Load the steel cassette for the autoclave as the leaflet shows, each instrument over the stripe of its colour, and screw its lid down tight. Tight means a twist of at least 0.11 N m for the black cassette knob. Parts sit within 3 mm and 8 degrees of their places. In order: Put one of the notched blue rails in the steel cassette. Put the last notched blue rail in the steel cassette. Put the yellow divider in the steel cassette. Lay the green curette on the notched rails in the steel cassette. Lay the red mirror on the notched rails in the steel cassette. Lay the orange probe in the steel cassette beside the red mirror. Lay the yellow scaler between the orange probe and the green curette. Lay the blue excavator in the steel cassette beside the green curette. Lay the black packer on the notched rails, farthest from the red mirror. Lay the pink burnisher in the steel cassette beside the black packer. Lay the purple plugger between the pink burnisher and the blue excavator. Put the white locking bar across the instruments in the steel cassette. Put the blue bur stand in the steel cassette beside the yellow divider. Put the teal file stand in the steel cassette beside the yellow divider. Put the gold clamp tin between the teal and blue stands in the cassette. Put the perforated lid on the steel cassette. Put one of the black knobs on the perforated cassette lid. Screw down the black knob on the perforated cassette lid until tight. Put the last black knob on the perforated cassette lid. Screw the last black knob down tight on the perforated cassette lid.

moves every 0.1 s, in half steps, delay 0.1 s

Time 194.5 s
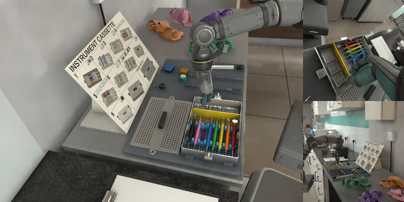C542 R531639407502594535497535406010t513528604i518551605m504551605e606582423

R509500542494548500500
R511500541494548500500
R509500542496548501500
R511500543494548505500
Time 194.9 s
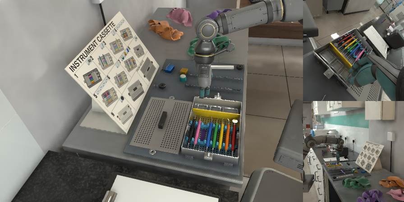C542 R533639414512595530471532410010t513528604i518551605m504551605e611580424

R511500543491546508500
R512500542488546510500
R512500542488544513500
R512500542488544513500
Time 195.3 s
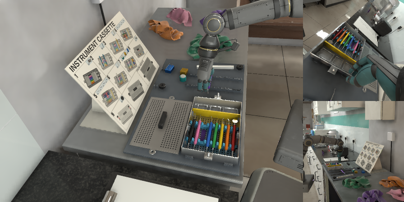C542 R535639421514597521446525420010t513528604i518551605m504551605e617577423

R512500542488544513500
R512500542488546513500
R512500542488546513500
R512502542488546513500
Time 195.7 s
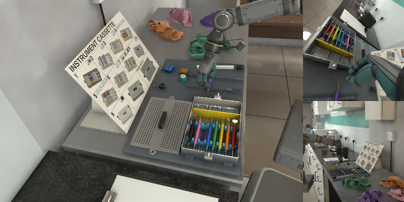C542 R537639428510599510425515436010t513528604i518551605m504551605e623574420

R514502541488544513500
R514502541489544512500
R512502542490546513500
R511506541493546514500
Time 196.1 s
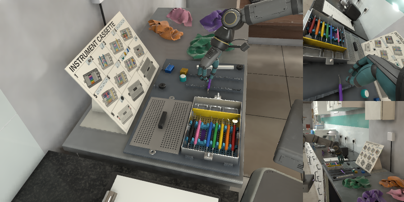C542 R539640435504600501410504457010t513528604i518551605m504551605e628572416

R511510541495546512500
R511512538498546513500
R513514536499548511500
R513514536499548511500
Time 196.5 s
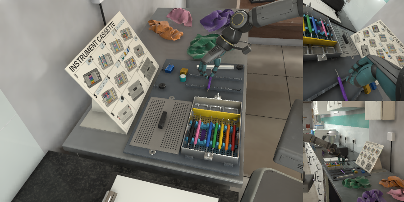C542 R541641441496600498401496483010t513528604i518551605m504551605e630570410

R514516535499548511500
R513524534500546513500
R512530529502546512500
R508532522502538509500
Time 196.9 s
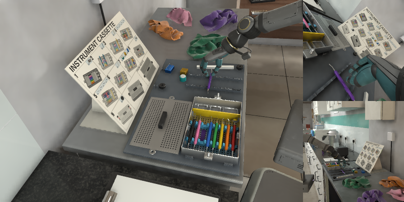C542 R543645447489599499401489511010t513528604i518551605m504551605e630569403

R507528515501530507500
R504518507
hold
R500504503500502500500
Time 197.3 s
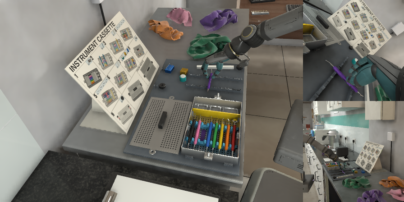C542 R544649449485599502405485527010t513528604i518551605m504551605e630569401

hold
hold
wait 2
R501502502
R504506502
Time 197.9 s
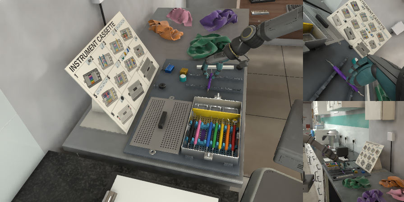C542 R544649449485599502405485527010t513528604i518551605m504551605e630569401

R504508502
R501508502
R501510502
R501510502
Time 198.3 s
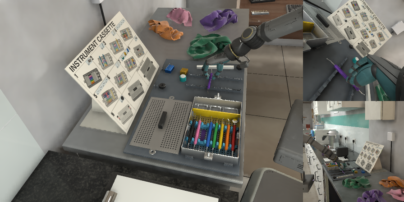C542 R544651449485599502405485527010t513528604i518551605m504551605e630569402

R501512502
R498512501
R498514501
hold
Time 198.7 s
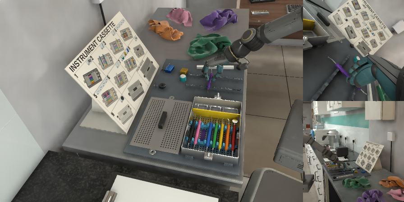C542 R544653449485599502405485527010t513528604i518551605m504551605e630569404

hold
hold
hold
R500502503
hold
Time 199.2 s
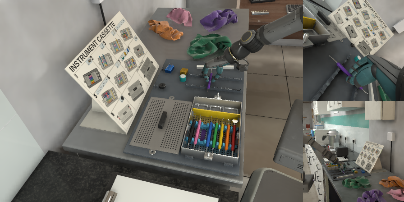C542 R544654449485599502405485527010t513528604i518551605m504551605e630569405

hold
R500502500
Rt500503500i500498500m500497500
Rt500505500i500495500m500495500
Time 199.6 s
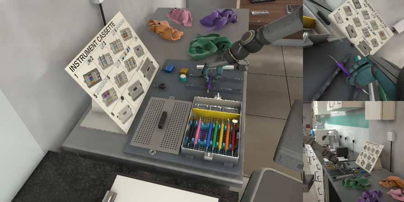C542 R544654449485599502405485527010t513528604i518551605m504551605e630569406

hold
Rt500501500i500499500m500499500
Rt500505498i500498499m500499499
Rt501510496i499495497m500498498
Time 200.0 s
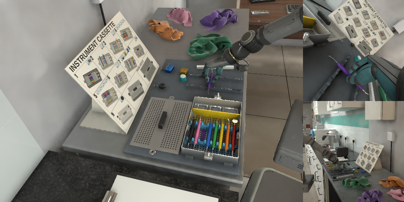C542 R544654449485599502405485527007t513529605i518549606m504549606e630569405

Rt501512496i499493497m500496498
hold
hold
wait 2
R498500501
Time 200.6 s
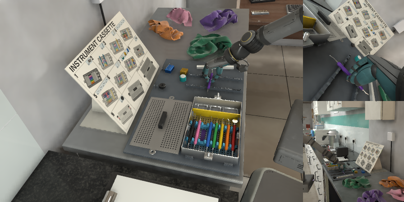C542 R544654449485599502405485527005t513531604i517549605m503548605e630569406

hold
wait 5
Re495500494
hold
hold
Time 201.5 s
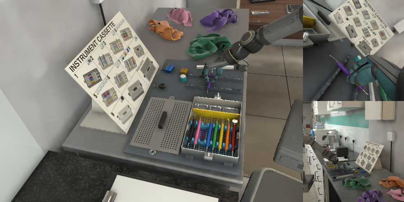C542 R544654450485599502405485528005t513531604i517549605m503548605e630569406

hold
hold
Re496500493
hold
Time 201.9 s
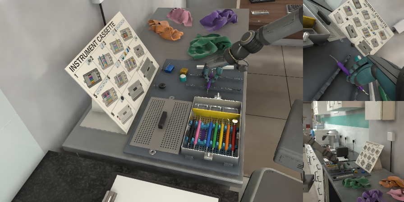C542 R544654449485599502405485527005t513531604i517549605m503548605e630569405

hold
R500492503
R500484503
R499472498
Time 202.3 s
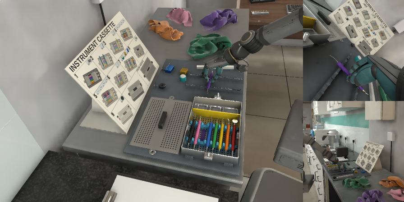C542 R544654449485599502405485527005t513531604i517549605m503548605e629569404

R498460491
R492448472e525496471
R487444451500502500500
R480452430
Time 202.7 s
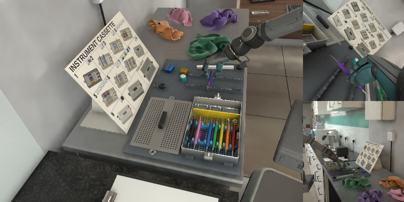C542 R544648448485599502405485527005t513531604i517549605m503548605e631569401

R478466422
R477476414
R477484412
R477492412
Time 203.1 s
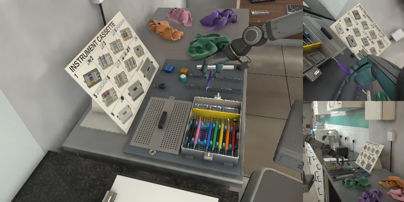C542 R540641435485599502405485528005t513531604i517549605m503548605e636569395

R476498410
R476502410499502498500
R478502409t500510497
R478502409
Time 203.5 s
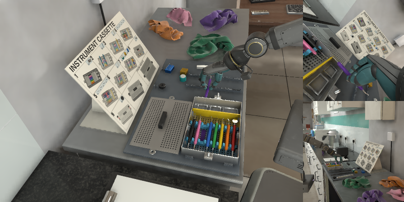C542 R536641420486599503405485528005t513531604i517549605m503548605e637569390

R476502410
R477502412498502501500e492510457
R477502412
R480506412
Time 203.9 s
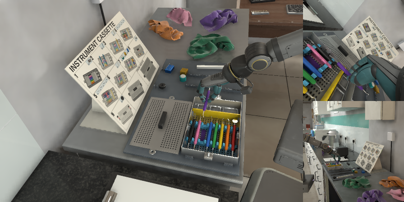C542 R533641404486599503405486529005t512531604i517548605m503548605e636570384

R480512412
R480522415
R479530423
R483536443
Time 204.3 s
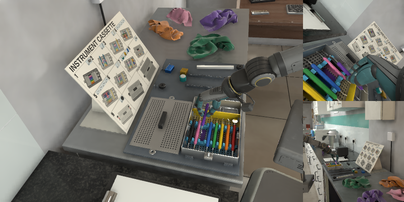C542 R529643389486599503406485530005t512531604i517548605m503548605e634573375

R489536465
R496524483
hold
R500502500
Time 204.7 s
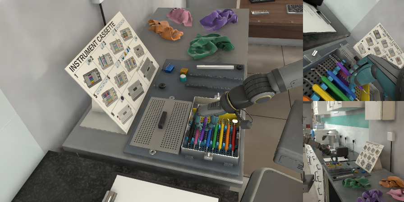C542 R527649381486599502406486530005t512531604i517548605m503548605e631575370

hold
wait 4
R501498504
hold
hold
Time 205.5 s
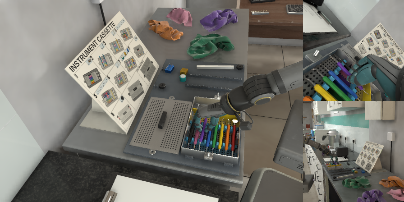C542 R527649380485599502406486530005t512531604i517548605m503548605e631575369

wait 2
R498500501
R498502501502496499500
R498506501500494497500
R500506503500492497500
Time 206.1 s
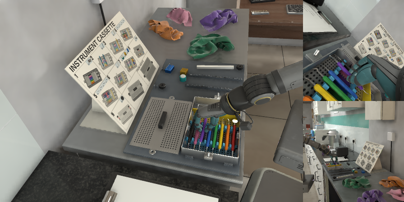C542 R527649381486599502405486529005t512531604i517548605m503548605e630575370

R501508502
R500506503499496498500
R498506501
R498506501
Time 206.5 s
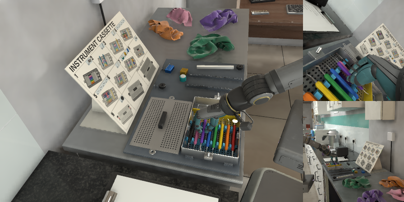C542 R527650381487599502404487526005t512531604i517548605m503548605e629575371

hold
R501506502
hold
R501504502
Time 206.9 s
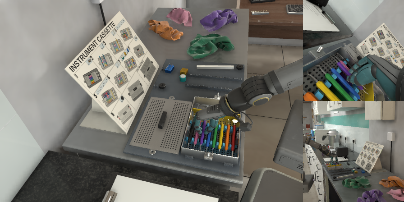C542 R527652380487599502404487526005t512531604i517548605m503548605e629574372

R500504503
R500504503
hold
R501502502
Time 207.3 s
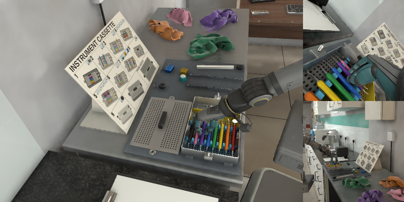C542 R527652380487599502404487526005t512531604i517548605m503548605e628575371

R501504502
hold
R500500503
R500498503
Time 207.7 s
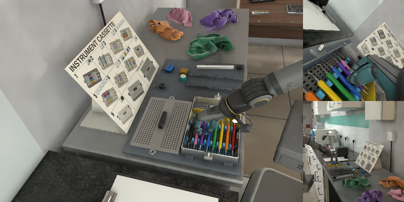C542 R527653380487599502404487526004t512531604i517549605m503548605e628575371

hold
hold
hold
hold
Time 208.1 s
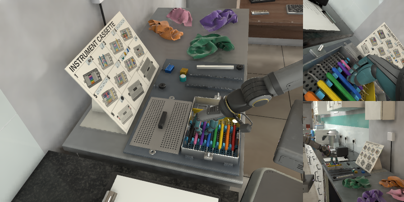C542 R527652380487599502404487526005t512531604i517549605m503549605e628575371

hold
Rt500509497i500495499
R500496503t500504498i500498499m500498499
Rt500499500i500500499m500501500
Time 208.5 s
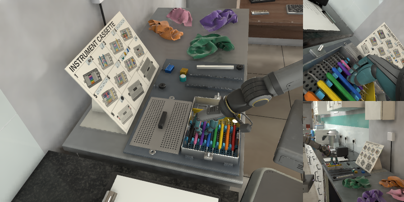C542 R527652380487599502404487526005t512531604i517549605m503549605e628575371

R503494503t500499500i500501500
R503492503t500498500i500502500m500502500
R503488503i500501500
R501480502
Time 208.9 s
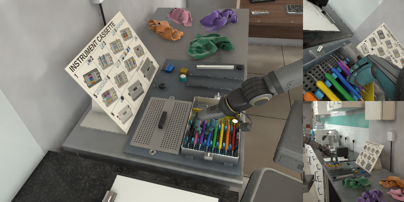C542 R527651380487599501404487526008t513530604i518551605m503551606e629574372

R501474502
R501478502t500499500i500499500
hold
Rm500499500
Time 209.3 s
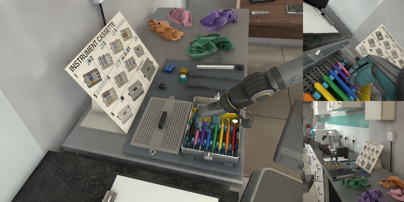C542 R527648380487599501404487525010t512529604i517551605m503551606e630574373

hold
hold
R501486507500496500500t500495500i500505500m500505500
R502472514500488497500
R508460538499478493500i500505500
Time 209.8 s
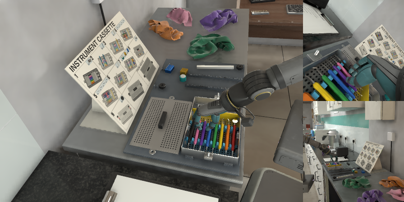C542 R527647381487599502404487524013t512526604i517552605m503552605e631574373

R513462562498468488500
R519478578498460486500
R522494584500458484500
R523498588501456486500
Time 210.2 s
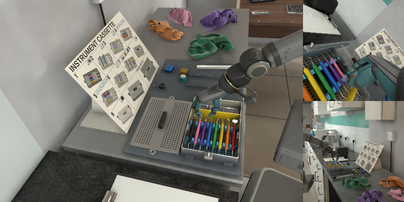C542 R530641390493600499400493506019t512524604i518556605m503555606e632569388

R522494591501456489500
R524492590499456490500
R524494590502456490500
R524496590502458490500
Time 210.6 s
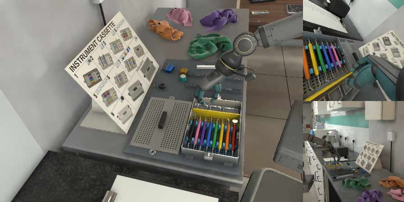C542 R534640405501600498402501481020t512523604i518556605m503555606e631569395

R524498590504458492500
R524498587504460492500
R524498587504460492500
R525498589504460492500
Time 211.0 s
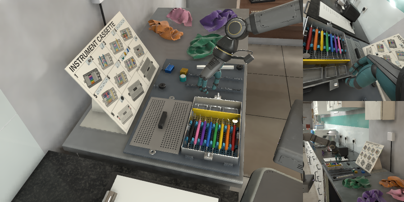C542 R538640420506600501410506458020t512523604i518556605m503555606e628570402

R525500589504460492500
R525498589503458495500
R525498589503458497500
R525500589503456497500
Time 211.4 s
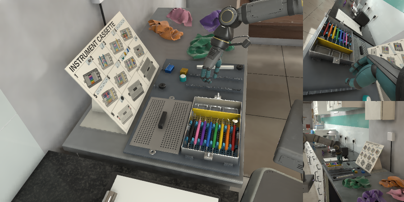C542 R542640434509599505423510437020t512523604i518556605m503555606e624572411

R524502590503458497500e480528569
R524502590503458497500
R524502590503458497500
R526506586502456499500
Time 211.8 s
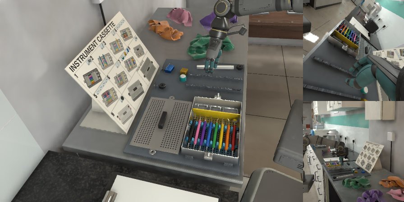C542 R546640449508599509441512420020t512523604i518556605m503555606e620576423

R524510584502456499500
R526516586502458499500
R524522584502460499500
R524532577502462499500
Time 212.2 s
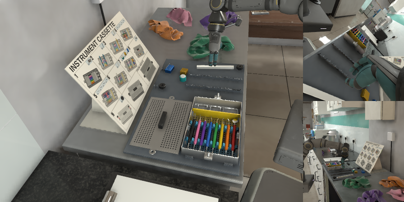C542 R550642464506599511463513408020t512523604i518556605m503555606e616583433

R522542566500466500500
R515544548500476500500
R509540529500484500500
R502526514
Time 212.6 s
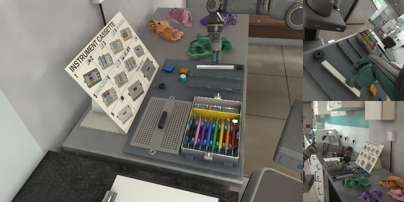C542 R553648474504599512481512403020t512523604i518556605m503555606e612592441

hold
hold
hold
R500500500
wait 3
